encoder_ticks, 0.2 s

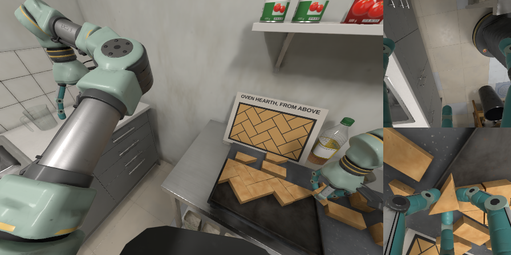R joints 100 73 -108 112 -121 97 115, 412 -412 135, 0 0 -100, 27 96 0, 24, tips 0 -19 147, 18 11 147, -18 10 146. L joints 112 -10 84 80 -63 -130 63, 485 433 380, 0 0 -100, 0 -100 0, 142, tips 0 82 147, 71 -41 147, -71 -41 147. Torso joints 477. Base. Camera 112 11 624, 77 11 -63, 14 -99 0
3183,2882,824,3326,675,3157,3355,24,0,-19,147,18,11,147,-18,10,146,3325,1940,3000,2953,1327,572,2767,142,0,82,147,71,-41,147,-71,-41,147,477,0,0,2048

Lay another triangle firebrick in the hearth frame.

3161,2880,830,3344,668,3143,3434,10,0,-9,143,7,3,141,-8,4,142,3325,1940,3000,2953,1327,572,2767,142,0,82,147,71,-41,147,-71,-41,147,477,0,0,2048
